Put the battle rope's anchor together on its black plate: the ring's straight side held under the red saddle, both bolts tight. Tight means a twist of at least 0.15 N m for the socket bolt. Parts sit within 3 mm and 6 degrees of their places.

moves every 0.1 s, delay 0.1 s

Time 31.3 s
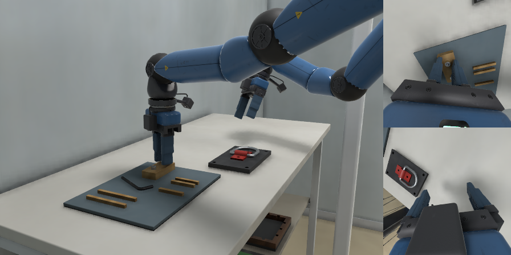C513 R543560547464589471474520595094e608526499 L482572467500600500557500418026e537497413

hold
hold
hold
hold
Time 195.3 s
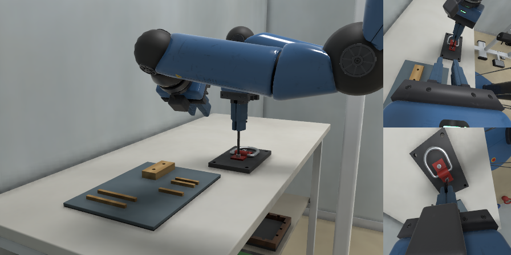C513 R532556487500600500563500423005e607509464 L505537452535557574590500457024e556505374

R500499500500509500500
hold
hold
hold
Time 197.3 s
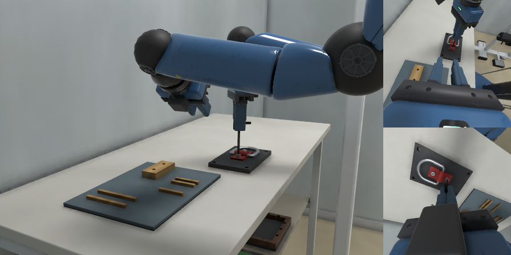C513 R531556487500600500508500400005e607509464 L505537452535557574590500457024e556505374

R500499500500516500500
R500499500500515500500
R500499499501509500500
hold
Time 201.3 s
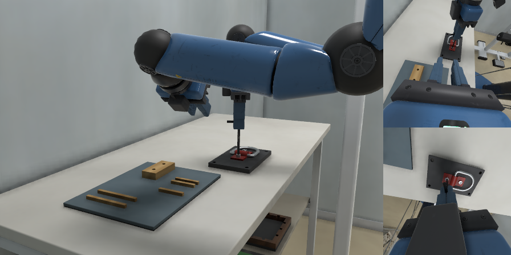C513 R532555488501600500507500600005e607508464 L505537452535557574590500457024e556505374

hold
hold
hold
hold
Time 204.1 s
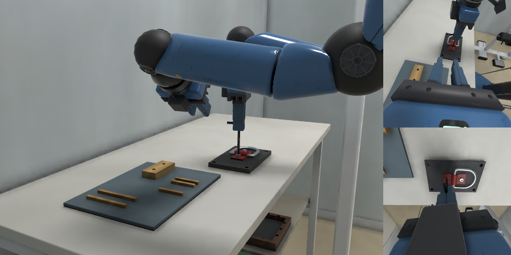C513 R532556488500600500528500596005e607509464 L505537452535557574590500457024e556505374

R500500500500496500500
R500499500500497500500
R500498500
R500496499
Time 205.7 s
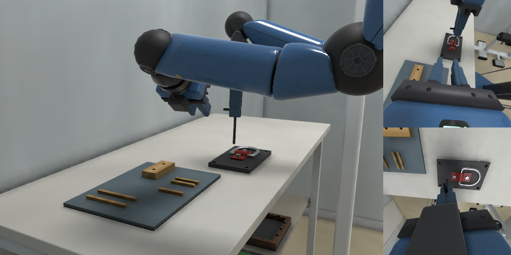C513 R527546484495599486528515595005e604507466 L505537452535557574590500457024e556505374

R485491485488504504500
R485492484488504505500
R484493484488504505500
R485494485488504505500
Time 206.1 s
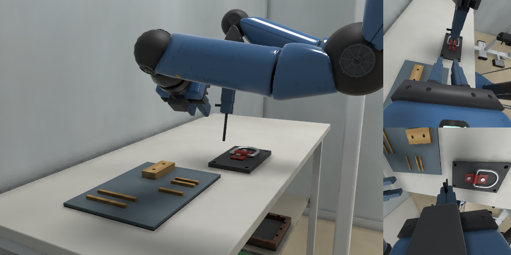C513 R520542477487594469532534589005e601505468 L505537452535557574590500457024e556505374

R486496486488504505500
R487497487489504504500
R490498488490504504500
R491498490491503503500
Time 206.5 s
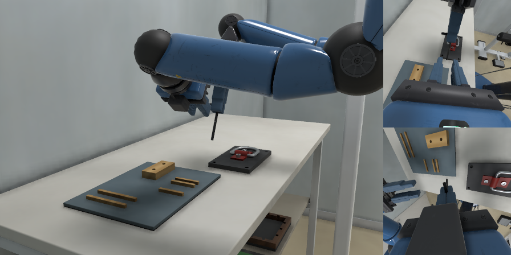C513 R515541471479586454534550579005e600505469 L505537452535557574590500457024e556505374

R492498492493502502500
R495498495496502502500
R498499497498501502500
R499499498499500501500
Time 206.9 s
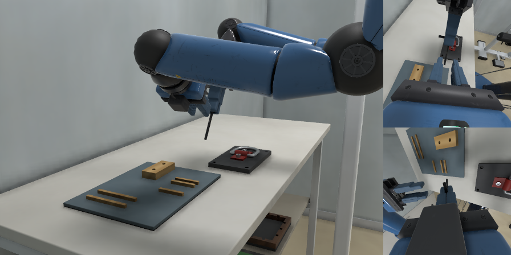C513 R512541468475582449535557574005e600505469 L505537452535557574590500457024e556505374

hold
hold
hold
hold
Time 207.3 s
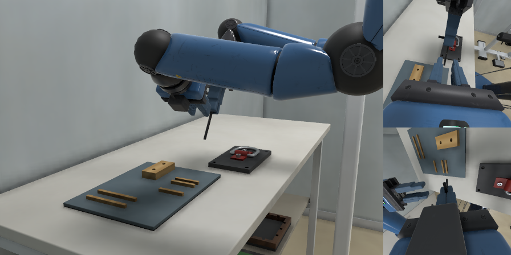C513 R512541468475582448535557574005e600505469 L505537452535557574590500457024e556505374

L500501502500500500496
L501502504
L502503506500500501500
L503505508
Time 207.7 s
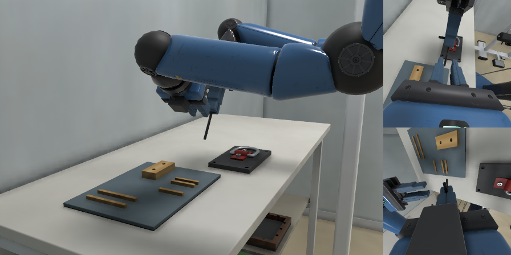C513 R512541468475582448535557574005e600505469 L505538453535557574590500457020e556505374

L504507509
L505508511
L505509512
L506509511
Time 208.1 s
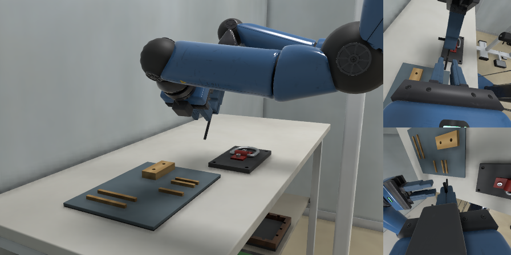C513 R512541468475582448535557574005e600505469 L507541457535557574590500457020e557505376

L506508511
L506508512500500501500
L506507510
L505505507
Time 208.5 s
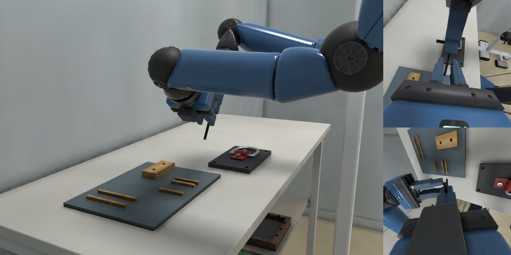C513 R512541468475582448535557574005e600505469 L510545463534558574590501457020e557505378

L503504504
L501502503
hold
hold
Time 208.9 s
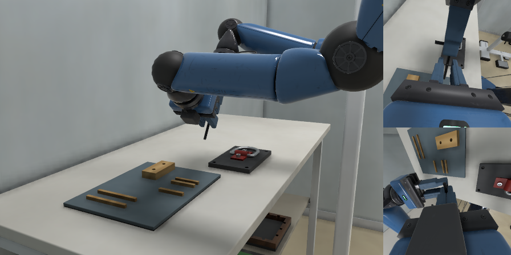C513 R512541468475582448535557574005e600505469 L510546465535558574590501457020e558504379

hold
L500500499500500500496
hold
L500500499500500500480
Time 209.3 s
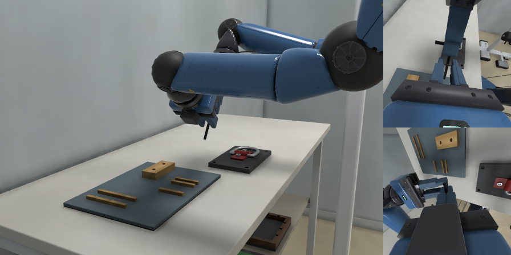C513 R512541468475582448535557574005e600505469 L510546464534558574590501457020e557504379

hold
hold
R501500500
hold
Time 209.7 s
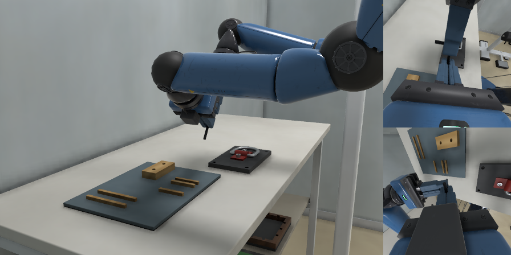C513 R512541468475582448535557574005e600505469 L510546464535558574590501457006e557504379

hold
R501500500500500500523
L500499500
hold
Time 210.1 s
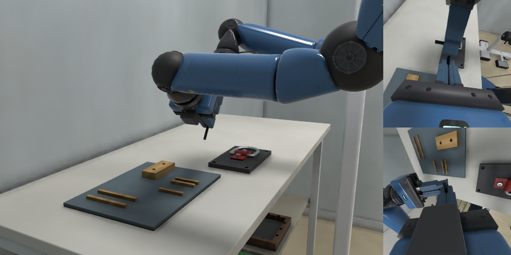C513 R512541468475582448535557574005e600505469 L510547464535558574590501457006e557504379

hold
hold
R500499500
hold
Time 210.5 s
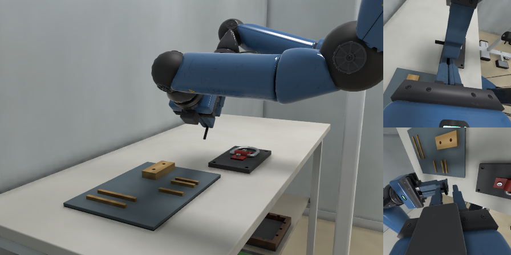C513 R512541468475582448535557574028e600505469 L510546464534558574590501457006e557504379

hold
hold
R501497502
R502493504
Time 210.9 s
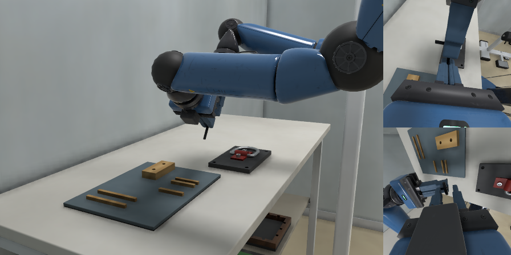C513 R512540468475582448535557574028e600505469 L510546464534558574590501457006e557504379

R504488507
R506484510
R507483512
R507483514501500499500
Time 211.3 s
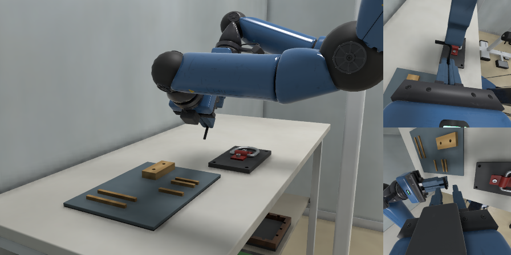C513 R514535472475582448535557574028e600505470 L510546464534558574590501457006e557504379

R506486516503500498500 L500500499500502501500
R505491519505500497512 L498500498500504502500
R506498521507500496500 L497499496500506503500
R506502522508500496522 L497499495499508505500
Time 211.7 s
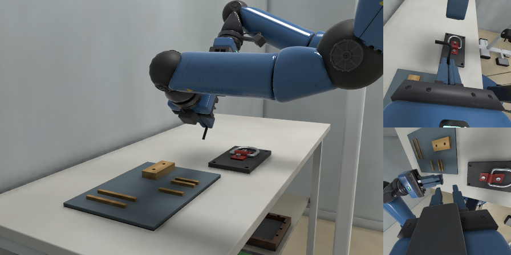C513 R517530481478586455537550578034e598503473 L510546463537558572588504452006e556503379

R506503523509500496500 L496499493499510506500
R507503524509499495513 L495498492499513507500
R507503525509500495500 L495498491499514509500
R506502525510500495511 L493498491499515509500
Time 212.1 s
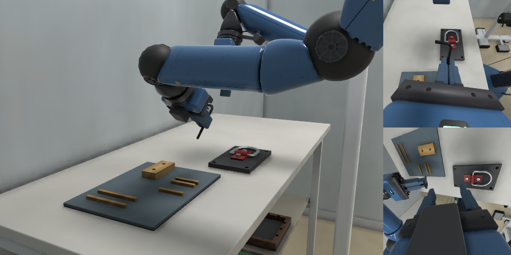C513 R520531490484592465539539584061e597502475 L508546461542563565578511439006e552501381

R506502525510500496500 L493498491499515509500
R506502524509500496511 L492498490499515509500
R507502523509500495500 L493498490499515509500
R507502523510500495511 L493497491499515509500
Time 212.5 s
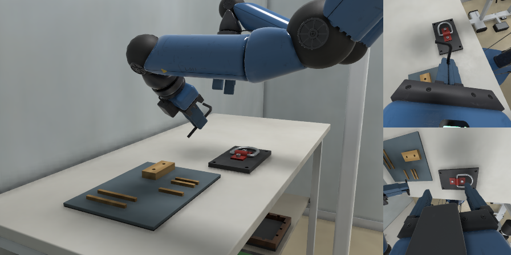C513 R522532501490597479541524588083e595500477 L504545456547570554560520422006e547497384

R507502523510500495500 L493498492499515509500
R506501523509500495500 L492498491499515509500
R505502522508500496500 L492498491499515509500
R504503519507500497500 L491498492499515509500
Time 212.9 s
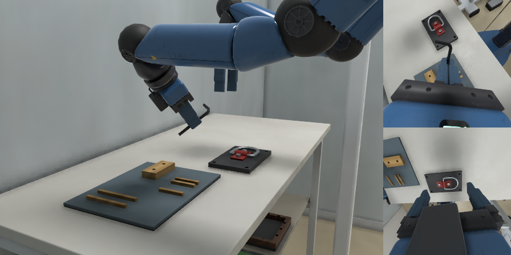C513 R525533512497600493542508590094e593498479 L501544452547577542537526411006e542493387

R503502513505500498500 L491498491499515509500
R502501507504500499500 L490498490499515509500
R501500503 L490499491499515509500
L491499492499515509500
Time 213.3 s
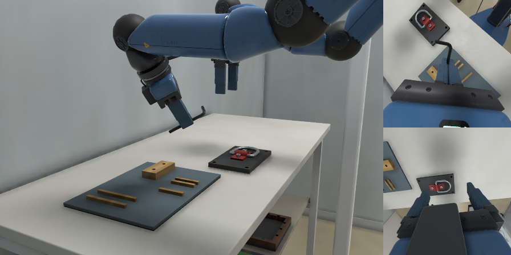C513 R526534517500600500542500591094e593498479 L497544448545584530511528405006e539489389

L490498493499515509500
L489498494499515509500
L487499495499514509500
L486499495499514509500
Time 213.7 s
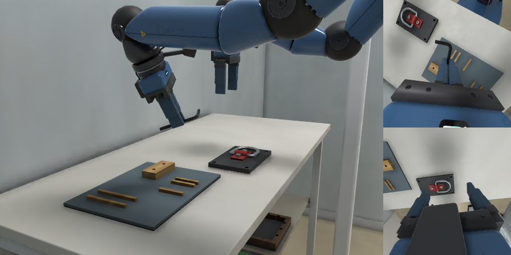C513 R526534517500600500542500591094e593498479 L492543445538590519485526405006e537486391

L485499495499515509500
L484499496499515509500
L484500497499515509500
L484500498499515509500
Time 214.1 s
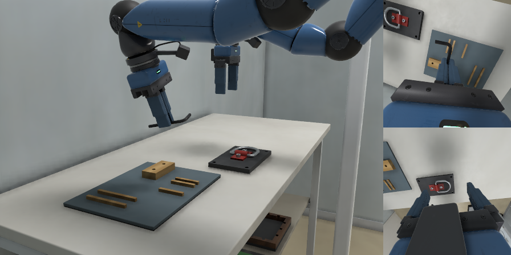C513 R526534517500600500542500591094e593498479 L485543443529595510460521411006e535483394

L483500499499515509500
L481500500499515509500
L478500500500515510500
L477501500500514509500
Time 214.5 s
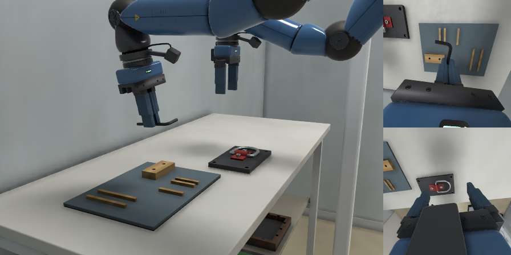C513 R526534517500600500542500591094e593498479 L477543443517598503438513423006e533478396

L478500501499513509500
L481500501499513508500
L486500501500511506500
L489500501500508505500
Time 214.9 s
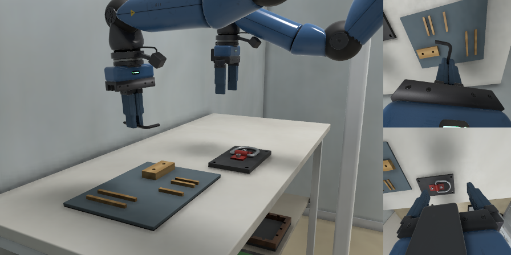C513 R526534517500600500542500591094e593498479 L467544443504600500421503438006e530472399

L492500500500505504500
L495500500500503502500
L498500500500501501500
L500499500
